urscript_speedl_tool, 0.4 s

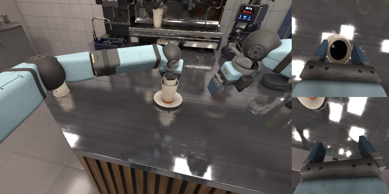R 276 298 430, -6 95 31, 98 0 19, 94. L 119 354 629, 17 78 60, 96 0 -28, 65. Camera 518, 0 62 79, 100 0 0

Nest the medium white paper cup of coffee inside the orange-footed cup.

speedl(in_tool([0.000, 0.000, 0.000, 0.00, 0.00, 0.00]), a=5) # right
rq_move(1) # right
speedl(in_tool([-0.031, 0.001, 0.036, 0.00, 0.00, 0.00]), a=5) # left
rq_move(81) # left
